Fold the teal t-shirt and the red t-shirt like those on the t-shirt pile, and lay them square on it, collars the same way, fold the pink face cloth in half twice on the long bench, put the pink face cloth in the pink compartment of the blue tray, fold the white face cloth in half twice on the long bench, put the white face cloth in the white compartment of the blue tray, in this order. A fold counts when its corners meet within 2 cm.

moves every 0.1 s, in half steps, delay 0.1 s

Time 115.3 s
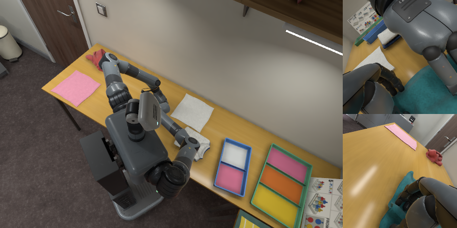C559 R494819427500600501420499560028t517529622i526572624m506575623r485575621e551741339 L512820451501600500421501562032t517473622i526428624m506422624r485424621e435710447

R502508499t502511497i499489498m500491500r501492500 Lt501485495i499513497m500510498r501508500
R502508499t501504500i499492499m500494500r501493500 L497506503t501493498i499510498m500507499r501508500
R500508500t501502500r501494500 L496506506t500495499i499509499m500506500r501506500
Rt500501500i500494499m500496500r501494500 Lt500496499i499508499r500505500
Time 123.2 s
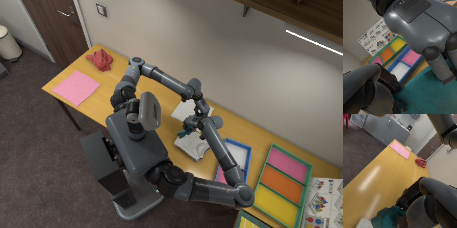C559 R556760373500600501420500560006t516538622i525560625m506560624r487556621e593706274 L574761397500600500421500562006t518461622i525438625m506439625r487444621e475717451

R551500458 L552502455
R553500457 L552502455
R554500455e487478460 L550504456
R552500455e486482462 L550504456
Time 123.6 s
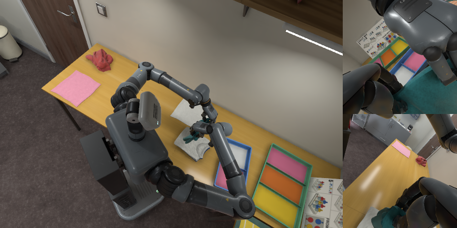C559 R567760365500600501420500560006t516538622i525560625m506560624r487556621e591704264 L585761388500600500421500562006t518461622i525438625m506439625r487444621e488721446

R551500460e488486466 L548502457
R548504461 L545500460
R541504461 L542502463
R536504465 L540500468
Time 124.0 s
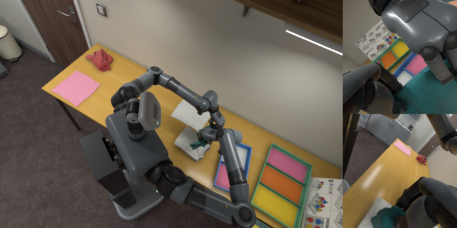C559 R578761355500600501420500560006t516538622i525560625m506560625r487556621e588701256 L596762379500600500421500562006t518461622i525438625m506439625r487444621e500722440

R534502471 L536500472
R529500474 L530500476
R524500478 L523500481
R518500485 L516500486
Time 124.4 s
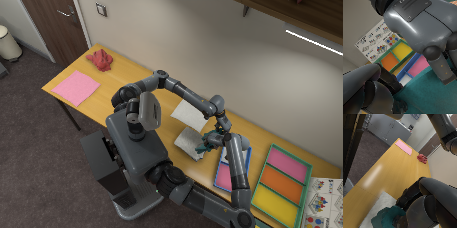C559 R586761349500600501420500560006t516538622i525560625m506560624r487556621e586700252 L604762373500600500421500562006t518461622i525438625m506439625r487444621e509722434

R512500491 L510500492
R505500496
L500500500
hold
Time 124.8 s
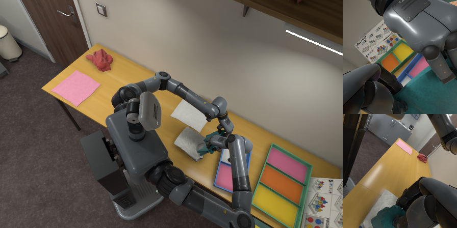C559 R589761346500600500420500560006t516538622i525560625m506560624r487556621e585699251 L606762371501600500421500562006t518461622i525438625m506439625r487444621e511722432

hold
hold
R498502501496500495500 L498500501499500496500e494498507
R498504501495500491500 L498502501495500491500
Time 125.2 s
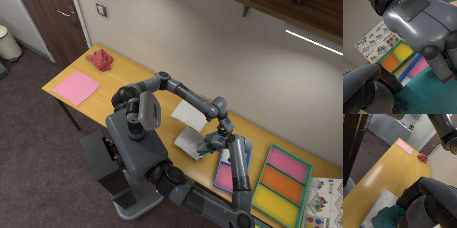C559 R589761346500600500420500560006t516538622i525560625m506560624r487556621e585699251 L606762371501600500421501562006t518461622i525438625m506439625r487444621e511722432

R497506503490502484500 L496508501488500485500
R495508504484502480500 L495510504484500480500
R493512505480500475500 L493514505480500475500
R495514504480500473500 L495516504479500472500
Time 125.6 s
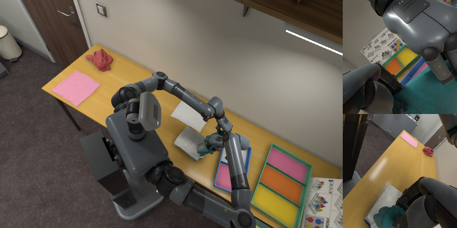C559 R589763347510599492421513560006t516537622i525560625m506560624r487556621e586699253 L606763370511599493422513561006t518460622i525438625m506439625r487444621e506726435

R496514501479500472500 L495516504477500472500
R496514499479500472500t505534483 L495516504477500472500
R496514499480500473500 L497514503480500473500
R496512501483500476500e514496531 L497512503483500476500
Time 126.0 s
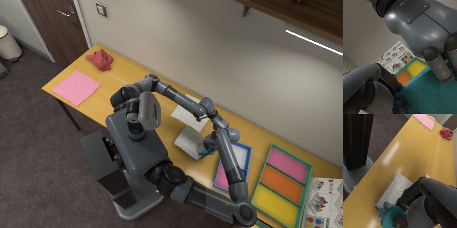C559 R588766346530593477426537556006t516537622i525559624m506559624r487555621e589700259 L606766371531592477427538557005t518460622i525437626m506439625r487444621e494736437

R498510501487500483500t506535482m500488495e512496526 L496510501487500483500
R498506501491500488500i498478491e507502519 L496508501492500490500
R500504500 L497504499496500495500
hold
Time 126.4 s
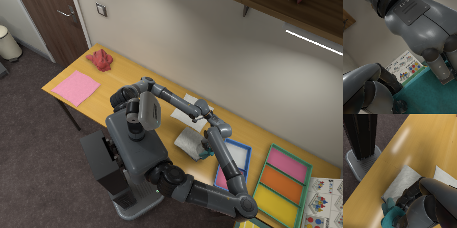C559 R588768346542585468432552552006t516537623i525559624m506559624r487555620e591700264 L606768371542585469433552552005t518460622i525437626m506438625r487444621e488741436

Ri498478490
Rt506536482
hold
Rm500488495
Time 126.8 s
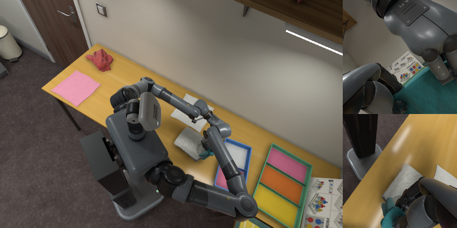C559 R589768346542585468433553552005t516537623i525559625m506559624r487555620e591700264 L606768371543585468433553552005t518460622i525437626m506438625r487444621e488742436

hold
Rt506536481
Ri498477490
hold
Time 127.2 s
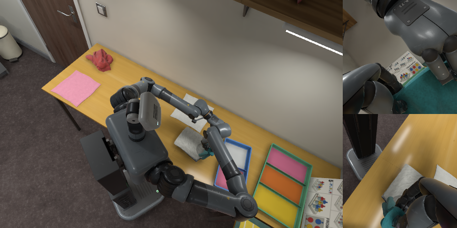C559 R589768346542585468433553552005t516537623i525559625m506559625r487555620e591700264 L606768371543585468433553552005t518460622i525437626m506438625r487444621e488742436

hold
hold
Rt506537481
hold
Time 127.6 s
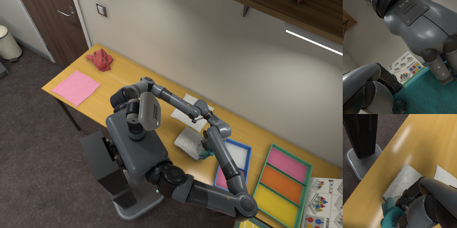C559 R589768346542585468433553552005t516537623i525559625m506559625r487555620e591700264 L606768371543585468433553552005t518460622i525437626m506438625r487444621e488742436

hold
Rm500487495
hold
Rm500487494
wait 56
R502502499 L503502497
R504506499 L507506495
R507510495 L507508495
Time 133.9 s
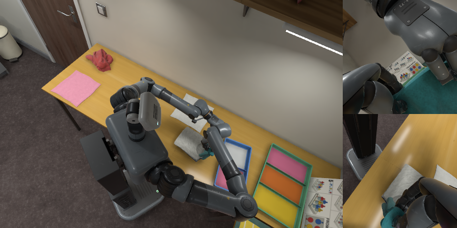C559 R589768346542585468433553552005t516537623i525558625m506558625r487555620e591700264 L606768370543585468433553552005t518460622i525437626m506438625r487444621e488742436

R508514493 L507510495
R509514495 L507514495m500513494
R505512496 L505514496
R498512501 L500512500
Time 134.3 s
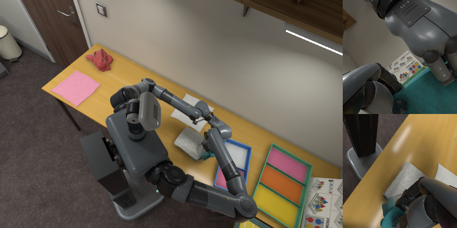C559 R591771345542585468433553552005t516537623i525558625m506558625r487554620e591701264 L607771369543585468433553552005t518460622i525437626m506438625r487444621e490743435

R492510503 L495512504r500502500
R489510506 L490512508
R486510507 L487510511
R479512512499500498500 L481510513r500502499
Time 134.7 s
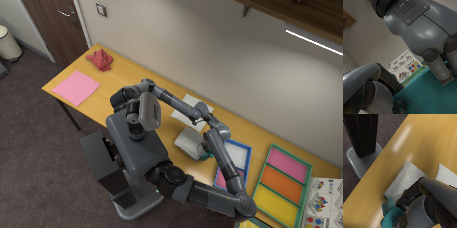C559 R590773346542585468433553552005t516537623i525558625m506558625r487554620e591702264 L607774370543585468433553552005t518460622i525437626m506438625r487444622e489743435

R474514516 L475512513
R469514520497500499500 L469514515
R468512522 L467514521
R470514522499500496500 L468514522e470482517
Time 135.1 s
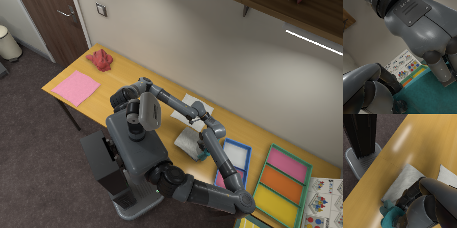C559 R584776349543584467433554551005t516537623i525558625m506558625r487554620e592705268 L602776373543585469433553552005t518460622i525437626m506438625r487445622e484743437

R471516519499500496500 L472514523
R473516519 L475516520
R474516516499500498500 L476518517
R476516515499498496500 L478516515
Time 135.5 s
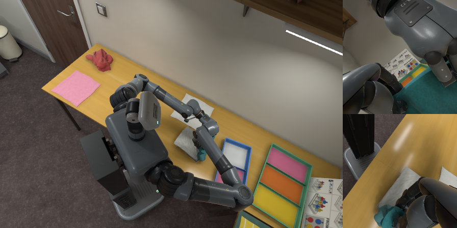C559 R578779353544583466434556551005t516537623i525558625m506558625r487554620e593708275 L596779378543585468433553552005t518460622i525437626m506438625r487445622e478740440

R476516515497500497500 L478518515
R476518517497500497500 L478520515
R478520516 L476522515
R478522515499500498500 L476522515
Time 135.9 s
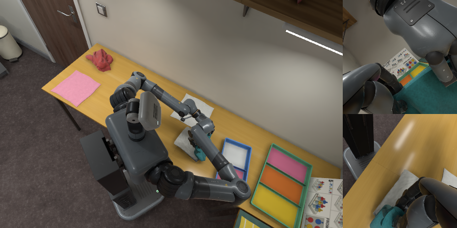C559 R573783357546581465435558549005t516536623i524558625m506558625r487554620e593712281 L591783381543585468433553552005t518460622i525437626m506438625r487445622e474737443

R475524513499500498500 L476522515
R475522513499500496500 L478522515
R477522513 L480520514
R476526515499500496500 L480522516e490488508
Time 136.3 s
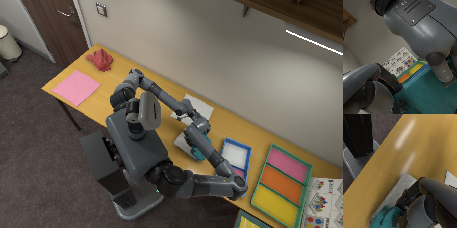C559 R568788360548580464436560549005t516536623i524558625m506558625r487554620e593716287 L586788384543585468433553552005t518460622i525437626m506438625r487445622e470734445

R477528519 L480524516e481504501
R478528516497500497500 L478528516
R480526516 L478526516
R481526513 L480524514
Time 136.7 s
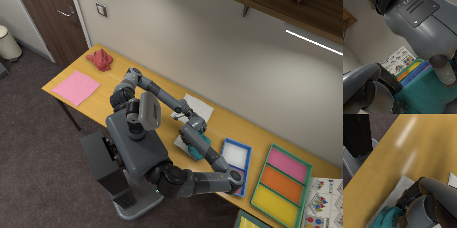C559 R564794364549579463437562548005t516536623i524558625m506558625r487554620e591720293 L581794388543585468433553552005t518460622i525437626m506438625r487445622e467734445

R481526511499500498500 L481522513
R481524511499500496500 L483524513
R481522513 L481526511
R480522514 L479524512
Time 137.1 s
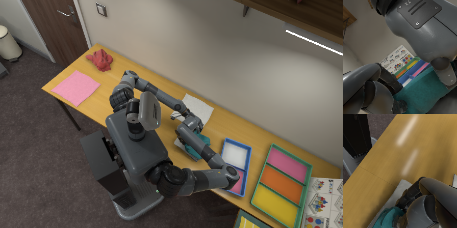C559 R560799366550577462438563547005t516536623i524558625m506558625r487554620e590724298 L577799391543585468433553552005t518460622i525437626m506438625r487445622e462738443

R480520514499500498500 L481520511
R484514510 L486514507
R491510505 L493508505
L498504501
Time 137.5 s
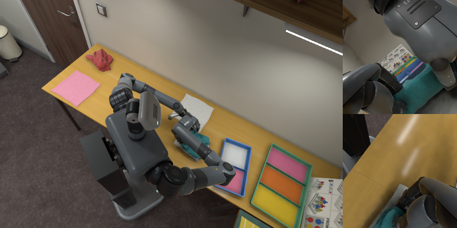C559 R556803369551577461439564547005t516536623i524558625m506558625r487554620e587727303 L573803393543585468433553552005t518460622i525437626m506438625r487445622e458741441

hold
hold
L498500501
hold
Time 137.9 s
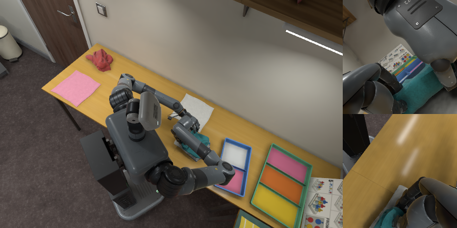C559 R555804369551577461439564547005t516536623i524558625m506558625r487554620e587728303 L573804393543585468433553552005t518460622i525437626m506438625r487445622e457742440

hold
R500500500
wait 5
L498502501
R497502499 L496504501
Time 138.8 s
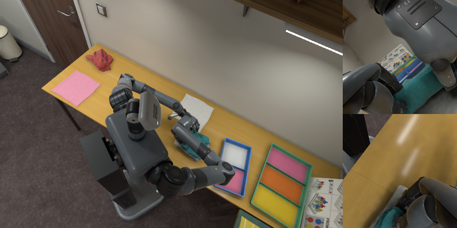C559 R555804369551577461439564547005t516536623i524558625m506558625r487554620e587728303 L573804393543585468433553552005t518460622i525437626m506438625r487445622e457742441

R496504501 L494504502
R494504502 L495504504t503471485i498524490
R492502503t505530487i499483493m500490496r500498499 L495502504t502478491i498520493m500510496
R493500505501500502500t502512496i499493497m500497498r500502500 L495500504t502482493i499518494m500509497
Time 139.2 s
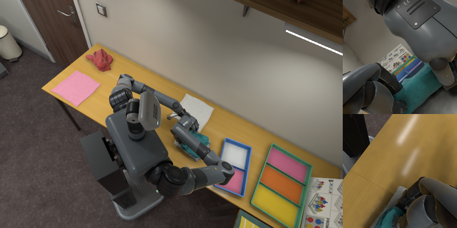C559 R555804370551577461439564547005t516536623i524558625m506558625r487554620e587728304 L572805394543585468433553552005t518460622i525437626m506438625r487445622e456742440

R493498505502500506500t501494500i501506500m500506500r499510501 L491498505501500502500t501488495i499513495m500506497r500499500
R492496507505500507500t501499500i500501500m500501500r500505501 L489496506501500504500t500498499i499507497m500504498r500496500
R491496505507500508500t501493500i501505500m500505500r499509500 L489494506504500505500t499511501i500496499m500496499r499492499
R491494505508500510500t501497500i500502500m500502500r500503500 L492494507504500505500t499506501i500500499m500500499r499494499
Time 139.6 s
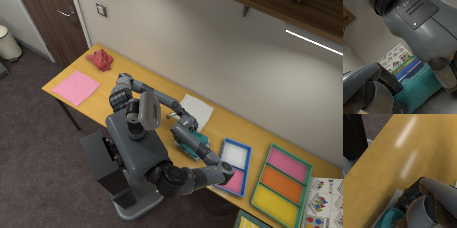C559 R553804371548580463437561548013t516532624i525562625m506562625r486561621e587729303 L570804395541586469432552553009t517464623i525439625m506438625r486442621e455741441

R491492505508500510500t501491499i501508499m500508499r499507500 L492494507504500505500t500510501i501494500m500495500r499491500
R491494505508500510500t500488500i501511500m500511500r499510500 L491494505504500505500t500514500i501489500m500489499r499489500
R489494506511500513500t500490500i501510500m500510500r499510500 L492494507507500508500t500517499i501489500m500486499r499489500e513458523
R490494508512500515500 L492494507509500512500t500508500m500492500r499492500e520450527
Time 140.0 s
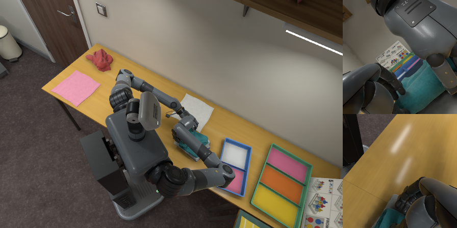C559 R550803372542585468432553552034t517521623i526571625m506572625r485571621e587729300 L568803396538588472430547554033t517478624i526429625m506429624r485430621e455736444

R494494507512500515500 L492492507509500512500t500501500m500498500e518456521
R495494504509500514500 L493494505508500510500t500497500e511468513
Lm500501500e507482506
hold
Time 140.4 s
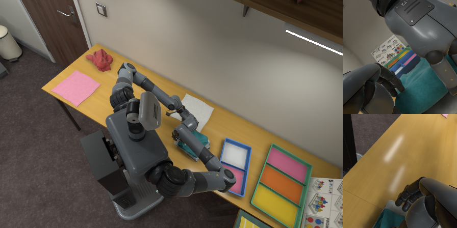C559 R549802374533591475428541555040t517518623i526575625m506575625r485575621e588730296 L566802398531592478427538557041t517482623i526425625m506424624r485425621e459727448

hold
hold
R503496497507500508500 L501494497505500509500
R505490496515500518500 L504488494513500519500
